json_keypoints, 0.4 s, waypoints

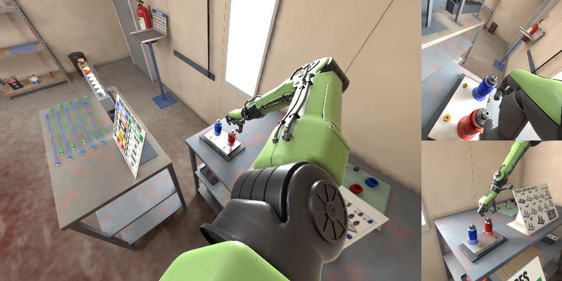R 378 -615 994, 0 0 -100, 96 -28 0, 25, tips 16 19 106, 16 75 108, 6 43 74, -10 40 66. Base. Head -52 50. Camera 97 -61 1619, 39 -51 -77, -79 -61 0
{"arm": {"points": [377.6, -616.0, 1113.7, 356.0, -609.3, 993.7, 399.4, -621.7, 993.7], "thumb": [16.3, 18.8, 106.4], "index": [16.3, 74.6, 107.9], "middle": [6.1, 43.3, 73.9], "ring": [-10.2, 40.4, 65.6]}, "base": [0.0, 0.0, 0.000], "head": [-0.909, 0.873]}

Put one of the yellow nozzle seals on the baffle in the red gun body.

{"arm": {"points": [376.2, -614.3, 1185.9, 354.3, -607.9, 1065.9, 398.0, -620.6, 1065.9], "thumb": [16.1, 18.5, 107.1], "index": [16.3, 74.7, 107.9], "middle": [6.1, 43.6, 73.1], "ring": [-10.2, 40.4, 65.7]}}
